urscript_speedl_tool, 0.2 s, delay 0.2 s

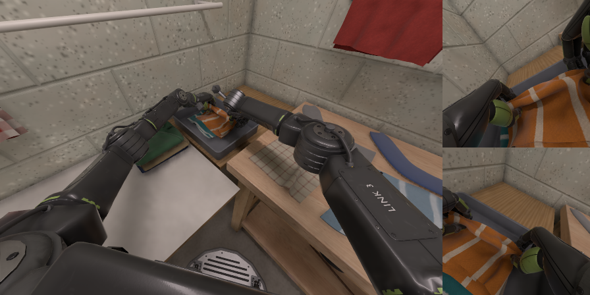R 56 460 570, -25 96 15, 65 5 75, 2, tips 17 43 122, 21 61 126, 5 60 125, -12 53 122, -27 56 109. L -49 460 680, 31 91 27, -56 40 -72, 0, tips 16 -42 122, 20 -58 125, 4 -57 125, -12 -52 120, -28 -53 109. Base. Head 12 48. Camera 509, 0 74 67, 100 0 0

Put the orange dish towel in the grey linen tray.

speedl(in_tool([-0.003, 0.006, 0.008, 0.00, 0.00, 0.00]), a=5) # right
rq_move(255) # right
set_thumb([-0.005, -0.023, 0.016]) # right
set_index([0.000, 0.011, 0.006]) # right
set_middle([-0.001, 0.005, 0.005]) # right
set_ring([0.000, 0.000, 0.000]) # right
set_little([0.000, 0.005, 0.000]) # right
speedl(in_tool([0.002, -0.006, 0.008, 0.00, -0.07, -0.02]), a=5) # left
rq_move(255) # left
set_thumb([-0.007, 0.029, 0.015]) # left
set_index([0.001, -0.017, 0.005]) # left
set_middle([0.000, 0.000, 0.000]) # left
set_ring([0.000, -0.012, 0.006]) # left
set_little([0.000, -0.010, 0.000]) # left
set_base([0.000, 0.000, 0.00])
set_head([0.00, 0.00])
